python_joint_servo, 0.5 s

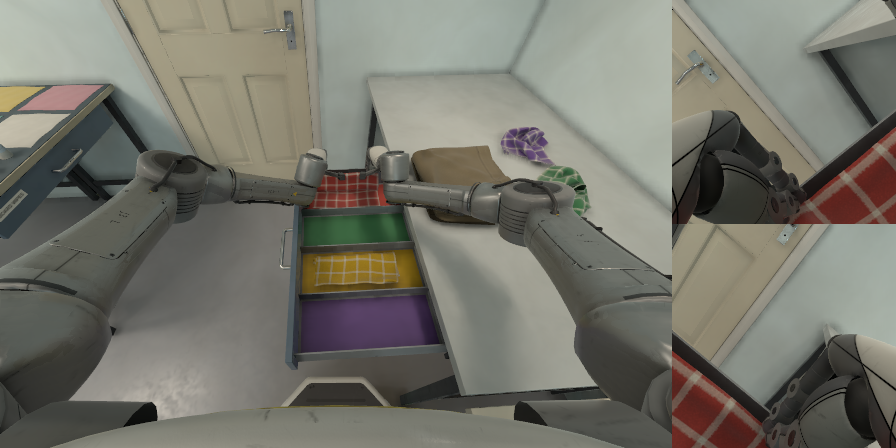R joints 61 33 -85 64 8 -34 87, 854 -130 771, 34 1 -94, 93 15 33, 0, tips 18 45 134, 25 52 135, 7 53 136, -11 52 131. L joints 72 25 -102 63 13 -45 106, 843 52 772, 34 2 -94, -94 3 -34, 0, tips 19 -53 132, 27 -58 137, 6 -48 133, -11 -52 132. Torso joints 682. Base. Head 0 52. Camera 133 -1 1374, 62 0 -79, 0 -100 0
right.servo_j([1.071, 0.568, -1.476, 1.118, 0.145, -0.601, 1.526])
right.gripper.move(0.000)
right.move_thumb(0.018, 0.045, 0.134)
right.move_index(0.025, 0.052, 0.135)
right.move_middle(0.007, 0.053, 0.136)
right.move_ring(-0.011, 0.052, 0.131)
left.servo_j([1.248, 0.431, -1.773, 1.107, 0.234, -0.788, 1.857])
left.gripper.move(0.000)
left.move_thumb(0.019, -0.053, 0.132)
left.move_index(0.027, -0.058, 0.137)
left.move_middle(0.006, -0.048, 0.133)
left.move_ring(-0.011, -0.052, 0.132)
torso.move(0.682)
base.move(0.000, 0.000, 0.000)
head.move(-0.002, 0.900)

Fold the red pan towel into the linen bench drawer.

right.servo_j([1.047, 0.591, -1.467, 1.177, 0.125, -0.632, 1.534])
right.move_thumb(0.021, 0.074, 0.120)
right.move_index(0.020, 0.034, 0.127)
right.move_middle(0.006, 0.043, 0.130)
right.move_ring(-0.011, 0.051, 0.131)
left.servo_j([1.234, 0.449, -1.766, 1.167, 0.223, -0.826, 1.862])
left.move_thumb(0.021, -0.076, 0.120)
left.move_index(0.020, -0.035, 0.126)
left.move_middle(0.006, -0.044, 0.130)
base.move(0.000, 0.000, 0.001)
